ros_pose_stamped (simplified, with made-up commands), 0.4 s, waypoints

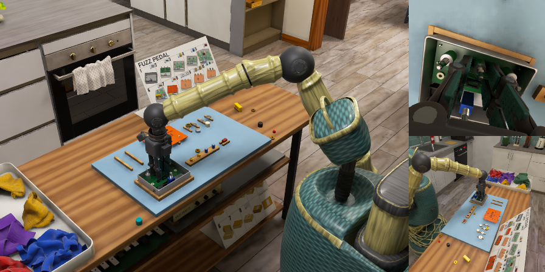R 623 248 58, 0 0 -100, 4 -100 0, 27. Base. Camera -418 999 1080, 60 -56 -57, -68 -73 0
pose: {position: {x: 0.6225, y: 0.2484, z: 0.0578}, orientation: {x: 1.000, y: 0.022, z: 0.002, w: 0.000}}
gripper: {position: 0.0270}
base: {forward: 0.0000, left: 0.0000, turn_left: 0.000}

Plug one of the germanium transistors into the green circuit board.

pose: {position: {x: 0.6226, y: 0.2412, z: 0.1149}, orientation: {x: 0.999, y: 0.039, z: 0.002, w: 0.000}}
base: {forward: -0.0001, left: 0.0000, turn_left: 0.000}
